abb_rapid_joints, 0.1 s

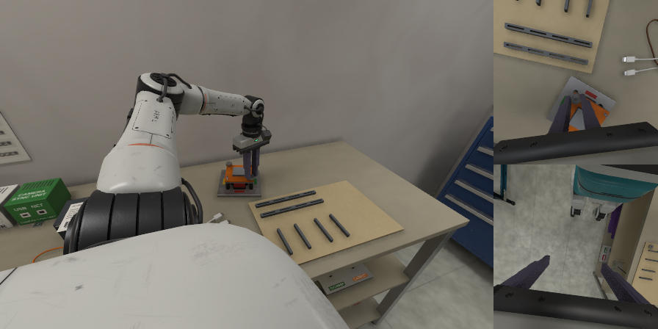R joints 125 30 -89 100 -56 102 -106, 371 -104 1205, 0 0 -100, 0 100 0, 128. L joints -13 100 -10 69 -72 73 -95, 337 681 934, 0 0 -100, -95 -32 0, 23. Torso joints 404. Base. Head 70 33. Camera 101 84 1393, 29 79 -54, 94 -34 0
T_ROB_R: MoveAbsJ [125.4,30.2,-88.9,100.4,-55.9,102.1,-105.7], vmax, fine, tool0;
T_ROB_R: g_MoveTo 128.0;
T_ROB_L: MoveAbsJ [-12.6,100.2,-10.0,68.6,-71.7,72.9,-95.3], vmax, fine, tool0;
T_ROB_L: g_MoveTo 23.4;
Set_torso [403.8];
Set_base [0.0,0.0,0.0];
Set_head [69.9,32.9];

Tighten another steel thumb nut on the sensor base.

T_ROB_L: MoveAbsJ [-11.1,98.5,-8.9,68.5,-74.3,74.6,-121.8], vmax, fine, tool0;
T_ROB_L: g_MoveTo 0.4;
Set_base [0.1,0.0,0.0];
